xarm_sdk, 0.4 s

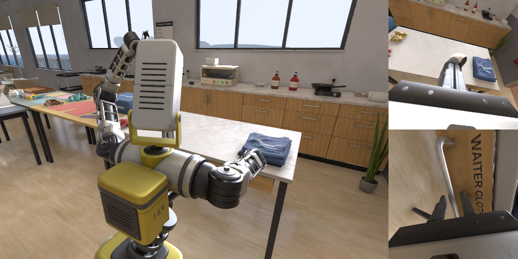R 602 -49 720, 82 0 -57, 57 0 82, 33. L 437 269 1382, 88 0 -47, 0 -100 0, 2. Base. Camera -377 -366 1448, 81 45 -37, 49 -87 1
right.set_servo_cartesian([602.2, -49.0, 719.6, 125.1, -0.1, 89.7])
right.set_gripper_position(256)
left.set_servo_cartesian([437.0, 268.6, 1381.7, -179.6, -62.2, -0.3])
left.set_gripper_position(18)
base.move(0.0, 0.0, 0.0)

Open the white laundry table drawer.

right.set_servo_cartesian([602.2, -49.2, 719.8, 125.1, -0.1, 89.7])
right.set_gripper_position(179)
left.set_servo_cartesian([437.0, 268.7, 1381.8, -179.6, -62.2, -0.2])
left.set_gripper_position(6)
